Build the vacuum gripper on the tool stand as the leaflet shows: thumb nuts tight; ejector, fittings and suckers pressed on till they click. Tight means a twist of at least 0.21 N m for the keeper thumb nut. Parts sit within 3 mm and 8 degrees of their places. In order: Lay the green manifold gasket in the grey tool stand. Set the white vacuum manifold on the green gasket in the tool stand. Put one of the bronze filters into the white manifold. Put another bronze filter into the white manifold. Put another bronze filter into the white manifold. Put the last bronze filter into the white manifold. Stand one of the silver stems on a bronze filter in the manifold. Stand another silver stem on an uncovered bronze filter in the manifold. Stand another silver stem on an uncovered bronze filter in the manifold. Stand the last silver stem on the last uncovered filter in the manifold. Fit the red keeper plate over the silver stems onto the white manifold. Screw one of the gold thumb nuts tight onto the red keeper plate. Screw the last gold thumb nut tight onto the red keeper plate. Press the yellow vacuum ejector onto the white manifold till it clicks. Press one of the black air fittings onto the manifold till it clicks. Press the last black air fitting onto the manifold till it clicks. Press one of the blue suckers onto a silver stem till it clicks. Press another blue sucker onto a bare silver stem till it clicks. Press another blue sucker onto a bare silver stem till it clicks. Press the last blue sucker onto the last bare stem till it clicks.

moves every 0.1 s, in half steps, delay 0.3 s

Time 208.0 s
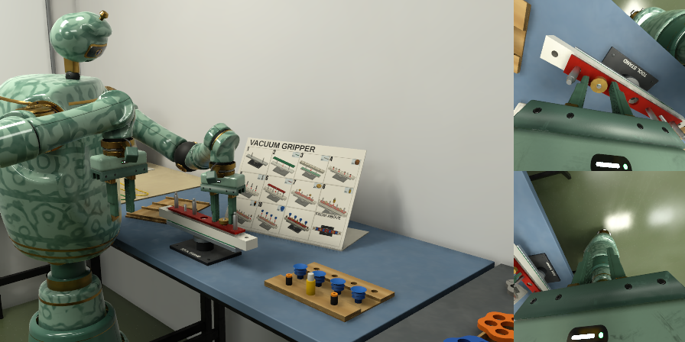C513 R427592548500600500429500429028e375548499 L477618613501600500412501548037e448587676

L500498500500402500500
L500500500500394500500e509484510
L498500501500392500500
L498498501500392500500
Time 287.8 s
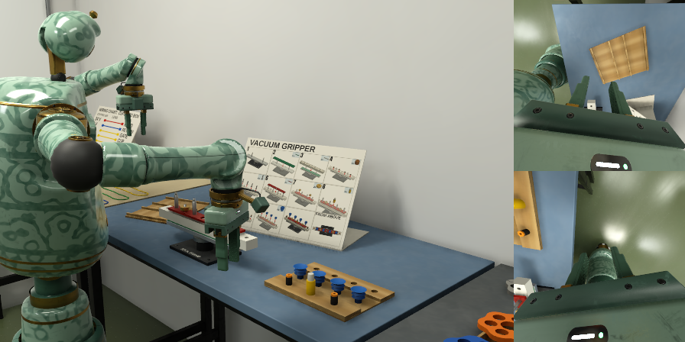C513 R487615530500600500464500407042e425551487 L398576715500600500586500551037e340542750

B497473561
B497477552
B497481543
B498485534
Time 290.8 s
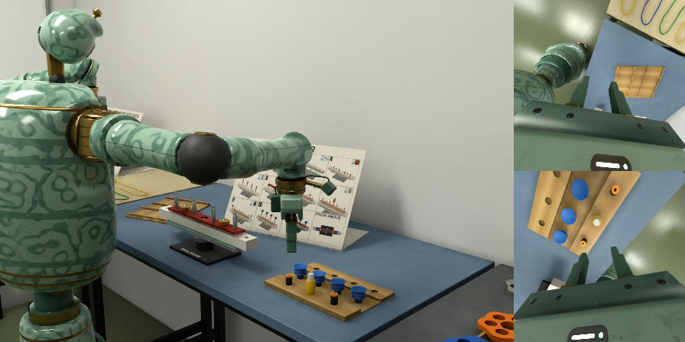C513 R520617557500600500498500400042e477551499 L367576701500600500564500577037e298542709

R515522497
R505510498
hold
hold
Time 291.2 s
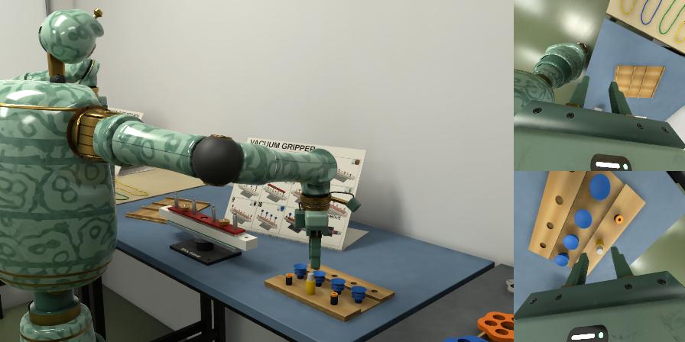C513 R532626556499600500499500400042e482554505 L367576701500600500564500577037e298542709

hold
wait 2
R488512500
R478526502
R481534501
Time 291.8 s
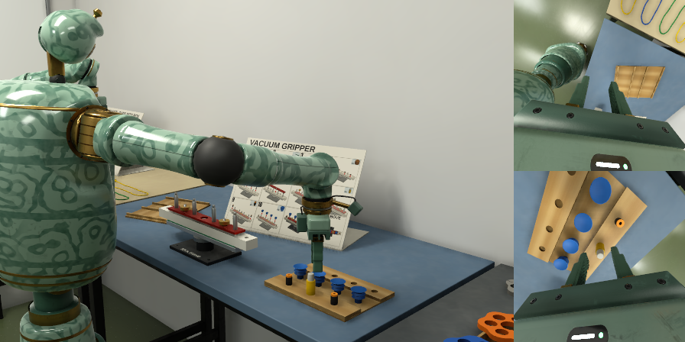C513 R533627556500600500499500400042e482554506 L367576701500600500564500577037e298542709

R491538500
R497536501
R500530500
R500520500
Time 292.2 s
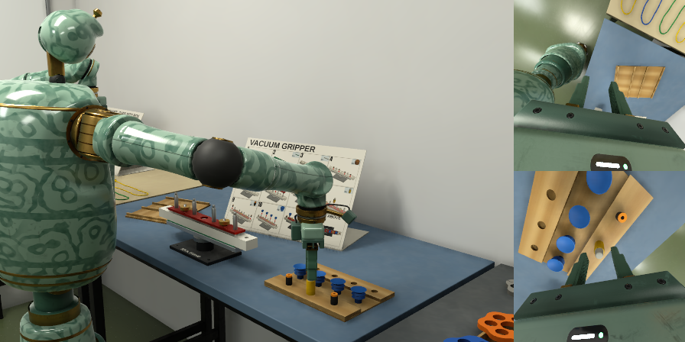C513 R529634556500600500499500400042e482555505 L367576701500600500564500577037e298542709

R500508500
hold
hold
R498500499500500500460
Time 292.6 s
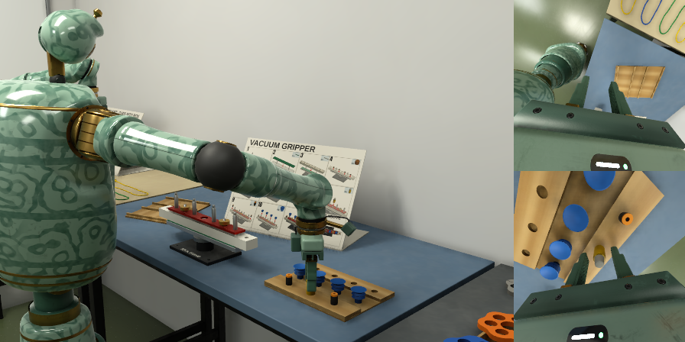C513 R529639556500600500499500400042e482557507 L367576701500600500564500577037e298542709

R500500500500500500460
R500500500500500500460
R500498500500500500481
hold
hold
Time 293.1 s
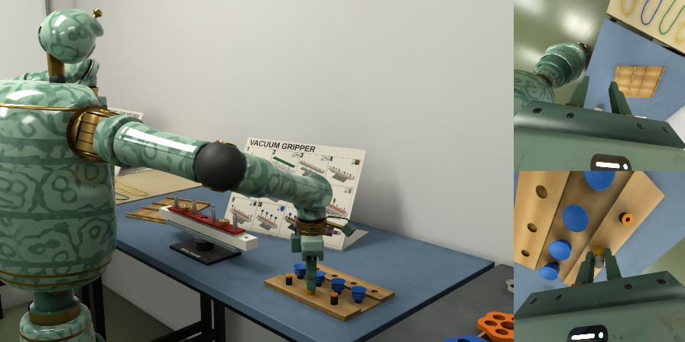C513 R529640556500600500499500400019e483557507 L367576701500600500564500577037e298542709

hold
R498500499
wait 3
R500478500
R497456501
R490444510
R481438522
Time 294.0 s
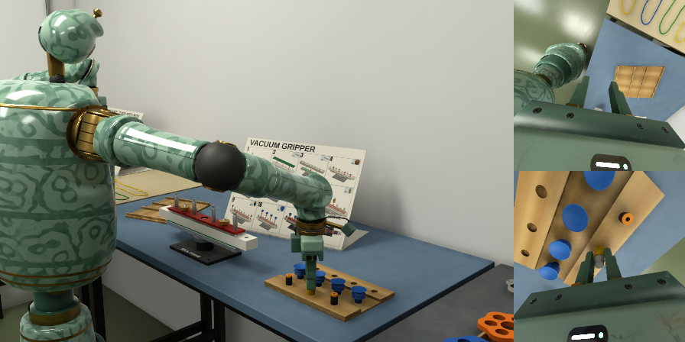C513 R529639556500600500499500400019e482557507 L367576701500600500564500577037e298542709

R468434537
R456432551
R449432559
R446434561
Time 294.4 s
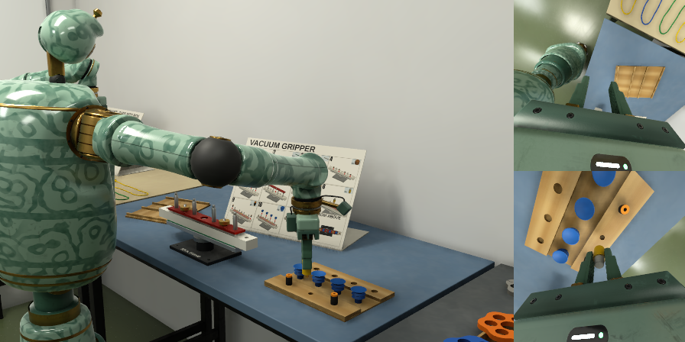C513 R526626559501600500499500400019e481554504 L367576701500600500564500577037e298542709

R444440565
R442448568
R440454572e526488540
R437460573e529486548
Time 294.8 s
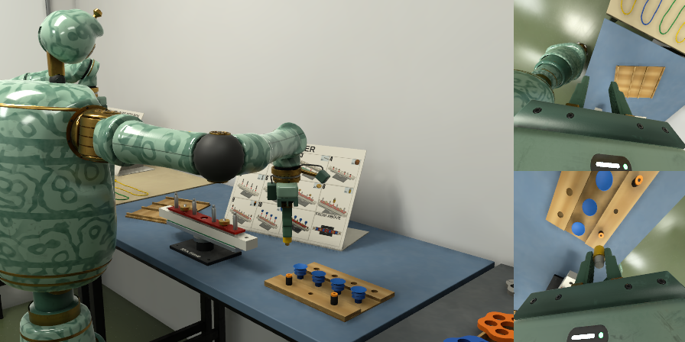C513 R516613570501600500499500400019e482552506 L367576701500600500564500577037e298542709

R434464574
R434468574
R436468574
R435470576
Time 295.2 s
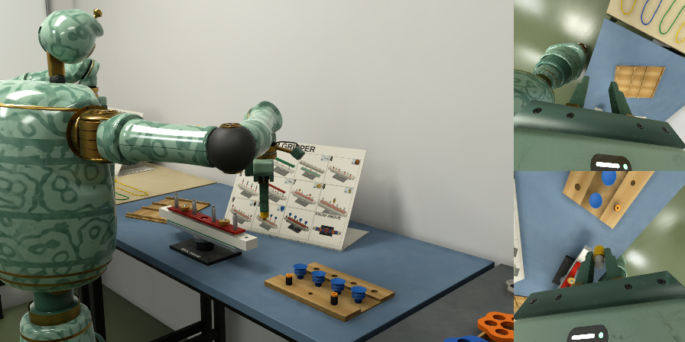C513 R502602588501600500499500400019e488550515 L367576701500600500564500577037e298542709

R435476576
R435484576
R433498577
R433514575
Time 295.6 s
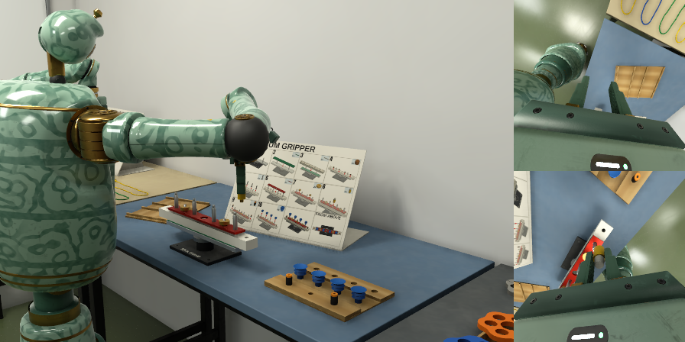C513 R487595604500600499499499400019e494548530 L367576701500600500564500577037e298542710

R437526573
R445534566
R465548542
R483560518
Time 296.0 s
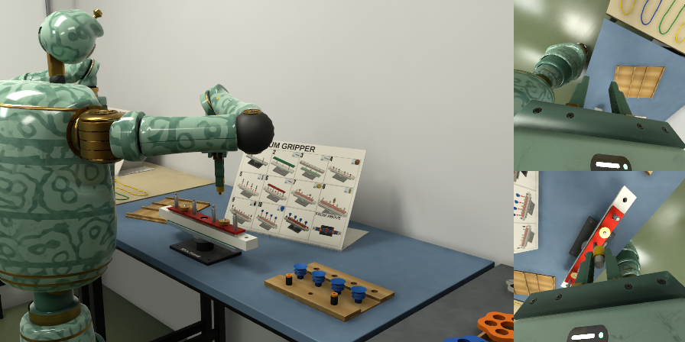C513 R472596621500600499499499400019e497548551 L367576701500600500564500577037e298542710

R494556506
R500542500
R500524500
R500510500
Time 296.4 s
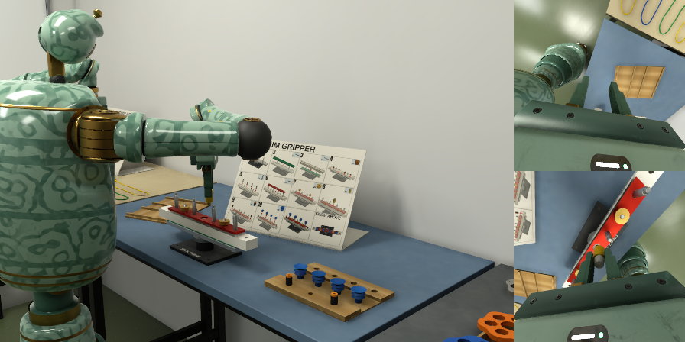C513 R465607629500600499499499400019e496554563 L367576701500600500564500577037e298542710

hold
R501500498
hold
hold
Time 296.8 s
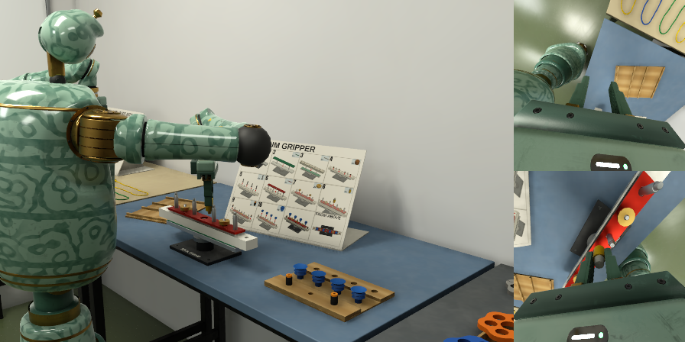C513 R465612629500600500499500400019e496558563 L367576701500600500564500577037e298543709

hold
R488510505
R478522511
R479526509502500501500
R485522506
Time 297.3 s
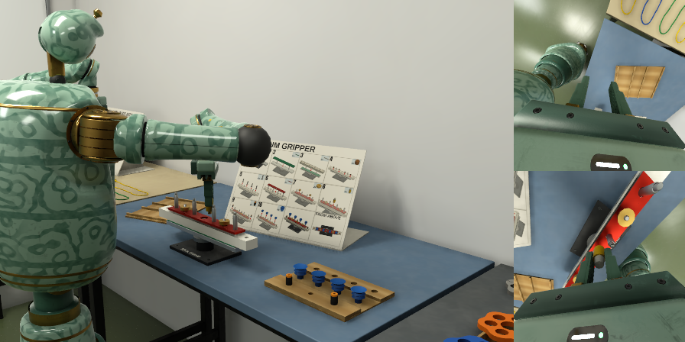C513 R465612629500600500499500400019e496558563 L367576701500600500564500577037e298543709

R495516502
R498514499
R500508500
R500504500
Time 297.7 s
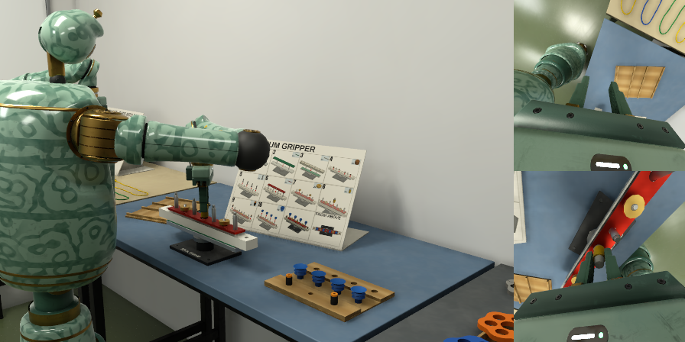C513 R461617631499600500499500400019e495561566 L367576701500600500564500577037e298543710

hold
R499500497
hold
hold
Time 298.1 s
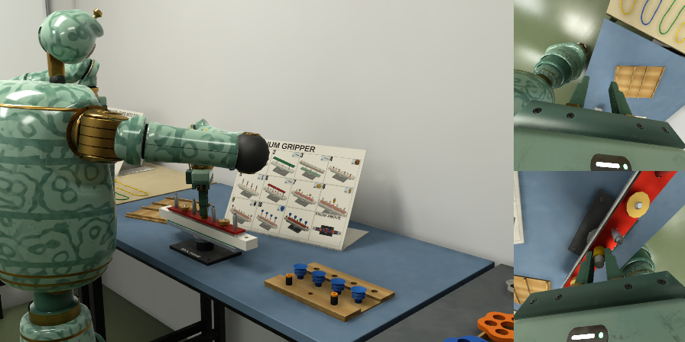C513 R461619631499600501499501400019e495563566 L367576701500600500564500577037e298543709

R500504500e497510501
R500510500
R500514500
R501516498
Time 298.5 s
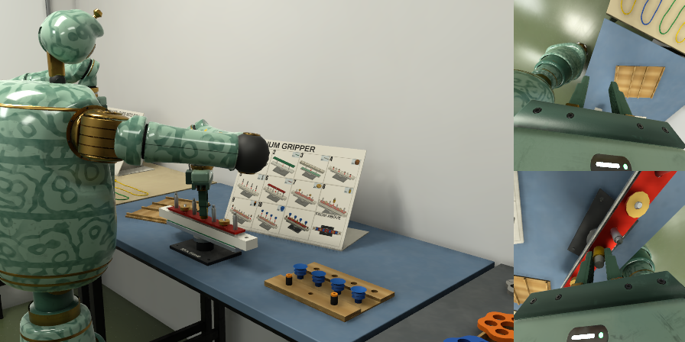C513 R461619631499600501499501400019e495563566 L367576701500600500564500577037e298543709

R501520498
R501524498
hold
hold
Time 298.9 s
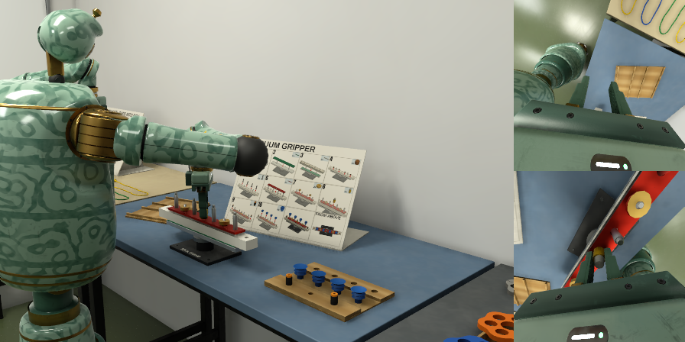C513 R461620631500600501499501400019e495564566 L367576700500600500564500577037e298542709

hold
R501516498
R501508498
R501500498
R501494498500500500500
hold
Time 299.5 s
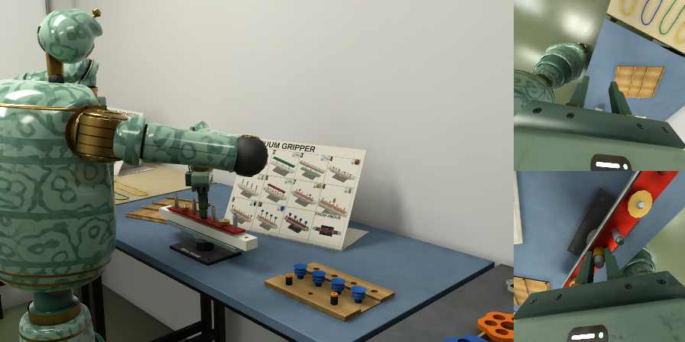C513 R461620632500600501499501400019e495564566 L367576700500600500564500577037e298542709

R501492498
hold
hold
R501496498
R501498498500500500514
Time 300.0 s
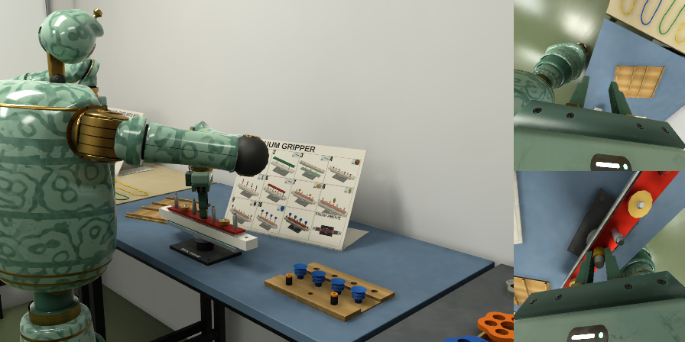C513 R461620632500600501500501400019e495564566 L367576701500600500564500577037e298542709

R501500498
hold
hold
hold
hold
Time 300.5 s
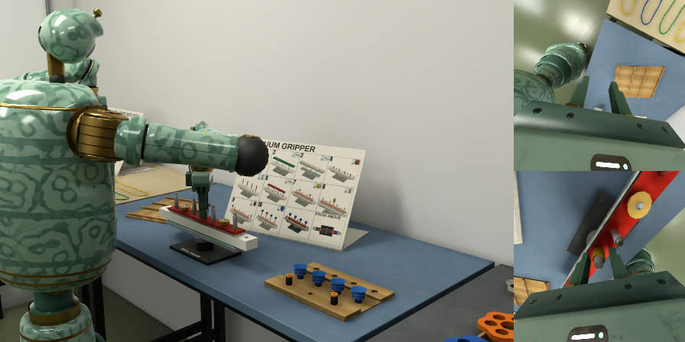C513 R461620631500600501500501400033e495564566 L367576701500600500564500577037e298542709

R498476499
R501452498500500500503
R505440496
R510440485500504500500
R529446464500512500500
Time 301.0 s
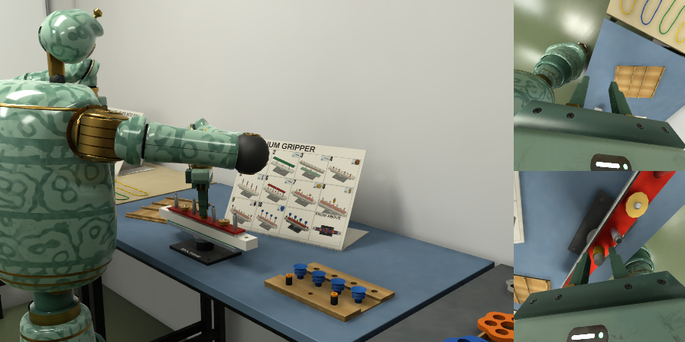C513 R461617631500600501500501400035e495563566 L367576701500600500564500577037e298542709

R550456443500520500500
R563464427499524502500
R567468420497524501500e498488403
R569476419498526499500
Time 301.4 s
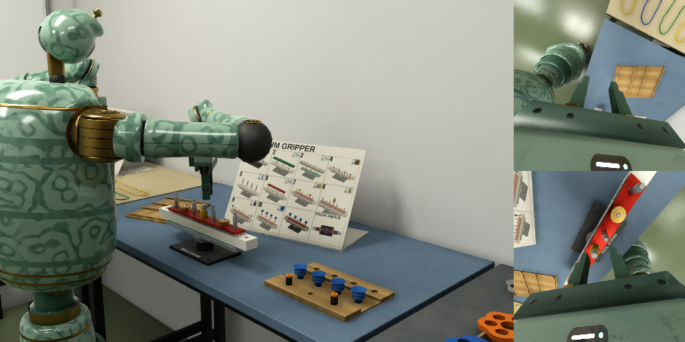C513 R466605626500600501493501400036e496555561 L367576701500600500564500577037e298542709

R572486419498526499500
R573496417500526500500
R573504417500526500500
R570510418498526499500
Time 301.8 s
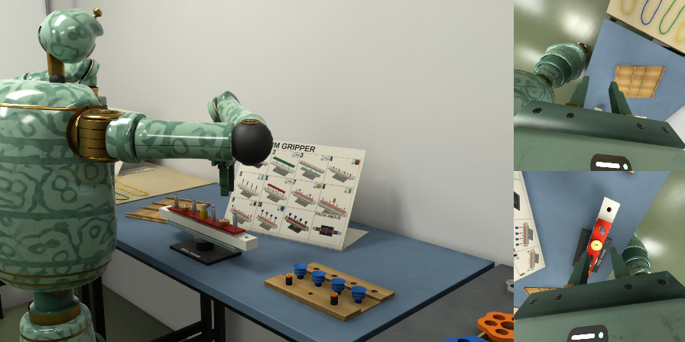C513 R482598609500600501474501403036e496552540 L367576701500600500564500577037e298542709

R572514419498526499500
R572516419498526499500
R573516417498526499500
R573518417498526499500
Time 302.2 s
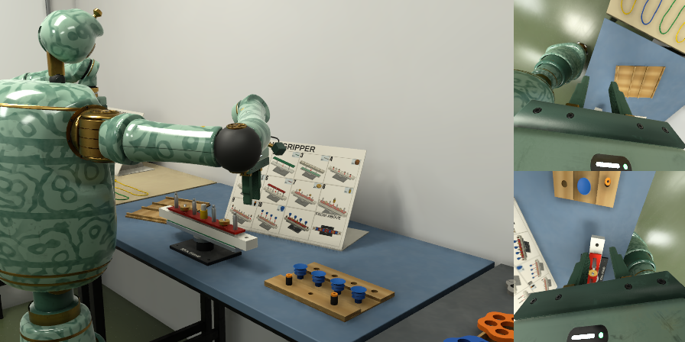C513 R496599593500600501458501409036e490551520 L367576701500600500564500577037e298542709

R572522419498526499500
R568528421498526499500
R568534421501526498500
R567542425501526498500
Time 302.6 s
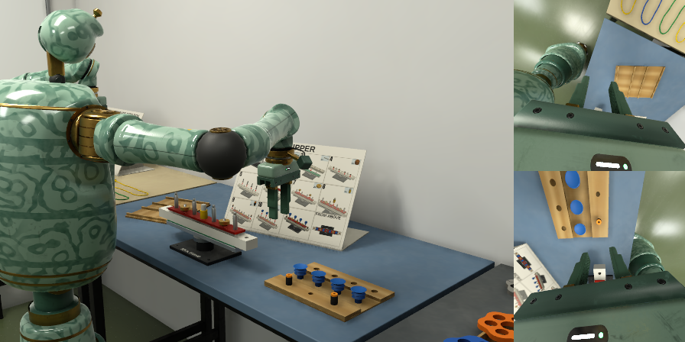C513 R514604572500600500439500421036e483551507 L367576701500600500564500577037e298542709

R566550427498526499500
R564554430498526499500
R562558434499524497500
R550562446499520497500
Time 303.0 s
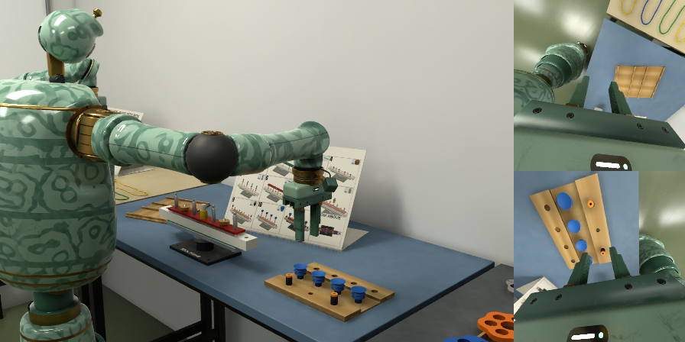C513 R527610557500600501426500433036e479551502 L367576701500600500564500577037e298542709

R536564460498514499500
R519556478498508499500
R506546497
R501528503
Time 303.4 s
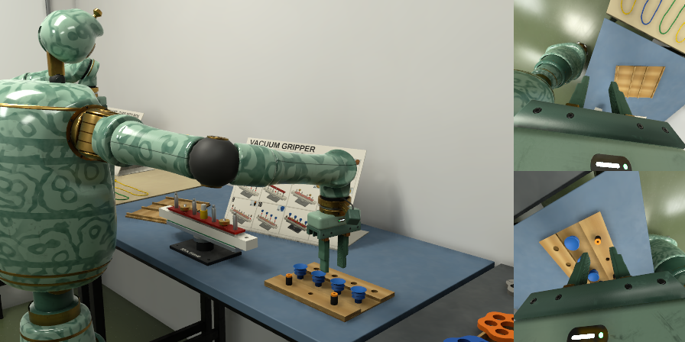C513 R541625542500600500414500449036e480554504 L367576701500600500564500577037e298542709

R499512502
hold
hold
hold
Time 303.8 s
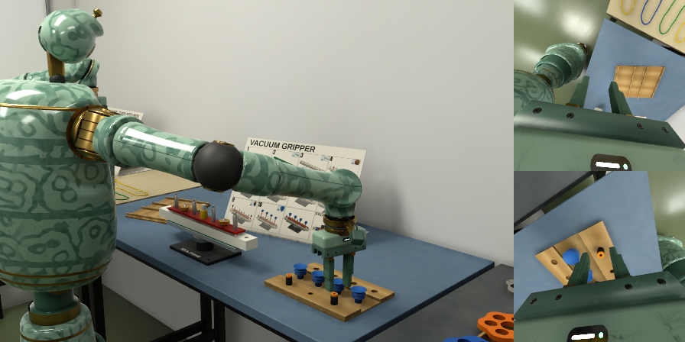C513 R543634540500600500413500451036e482557506 L367576701500600500564500577037e298542709

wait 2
R494514511502500501500
R489530519
R491534516
R497532505499500502500
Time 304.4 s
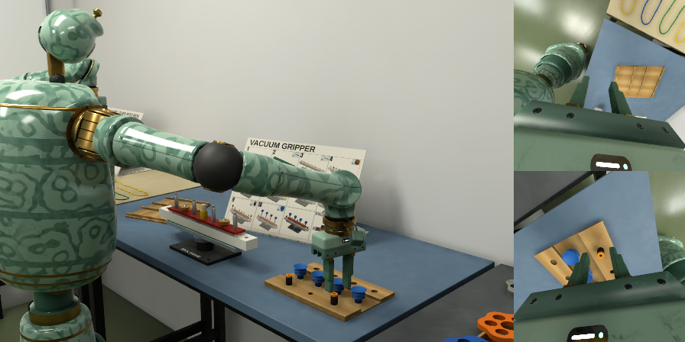C513 R542634541500600500413500450036e482557506 L367576701500600500564500577037e298542709

R500520500
R498510499
hold
hold
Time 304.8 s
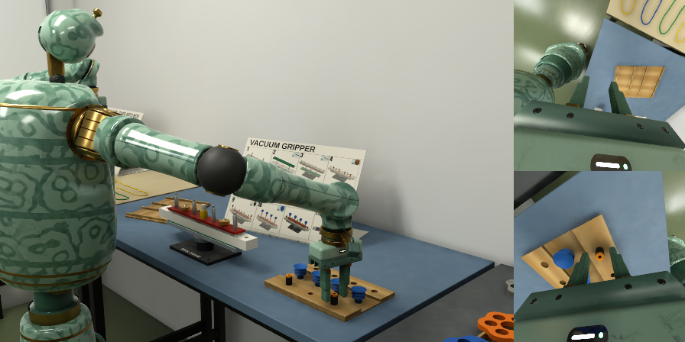C513 R541641543499600500413499450036e483559508 L367576701500600500564500577037e298542709

hold
R500498500500500500463
hold
R500500500
hold
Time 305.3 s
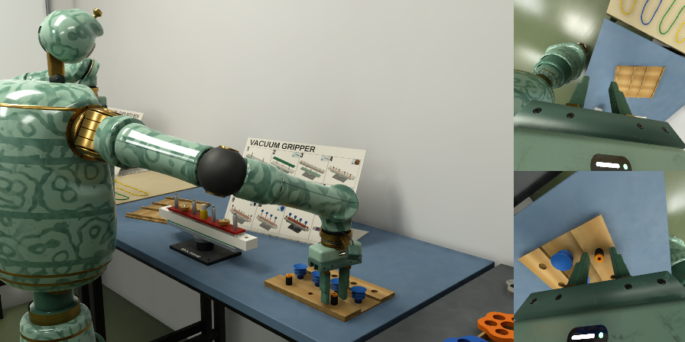C513 R541642543499600500413499450036e483560509 L367576701500600500564500577037e298542709

hold
hold
R500478500
R496456503
R482448515
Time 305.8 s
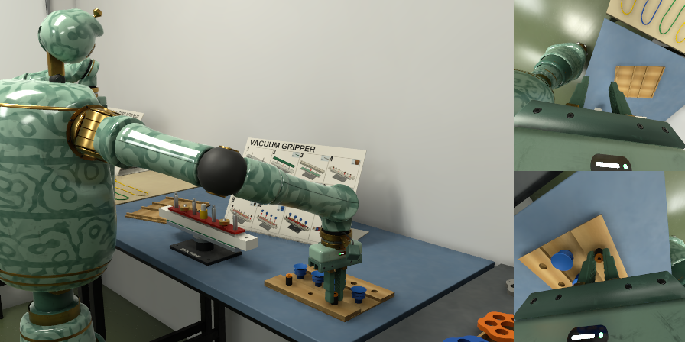C513 R541642543499600500413499450014e483560509 L367576701500600500564500577037e298542709

R468448533
R454452550500500500500
R441456566
R434458571
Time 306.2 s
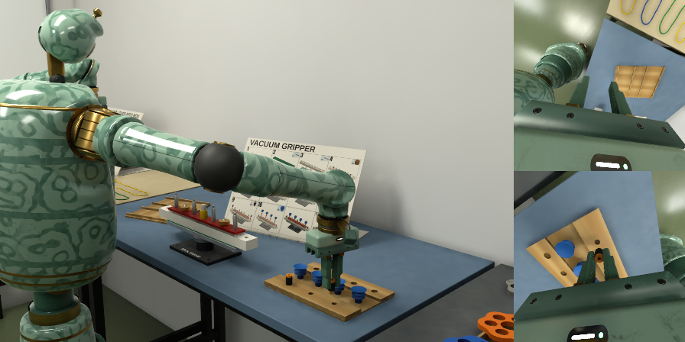C513 R538633546499600500413499450014e482557506 L367576701500600500564500577037e298542709

R433458573
R433460573
R434458573
R434458573e519492524
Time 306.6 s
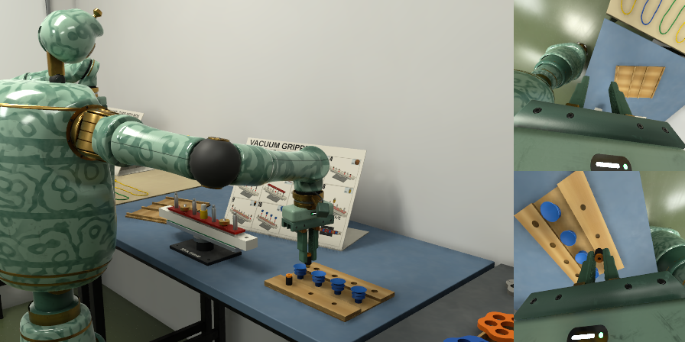C513 R526623560500600500413500450014e481554504 L367576701500600500564500577037e298542709

R433458573500500500500
R434458574
R434460574
R436464570
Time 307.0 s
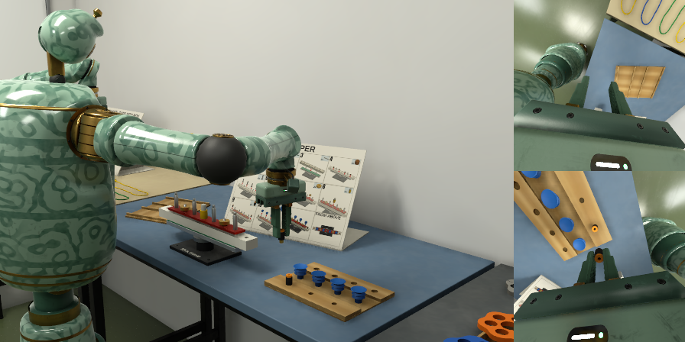C513 R511614576500600500413500450014e483554508 L367576701500600500564500577037e298542709

R442476564
R461514542
R482548520
R495554504
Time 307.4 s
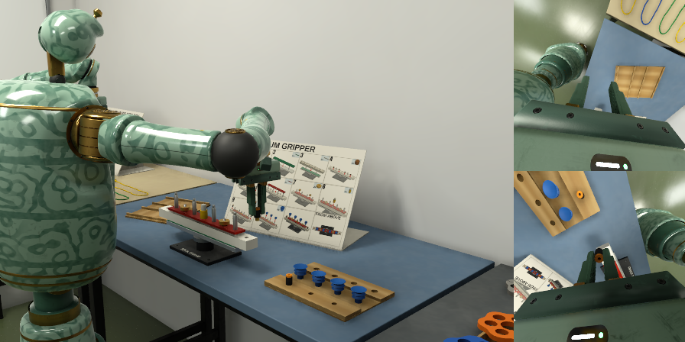C513 R497606591501600500413500450014e489553517 L367576701500600500564500577037e298542709

R498542499
R498526499
R500510500
R500502500
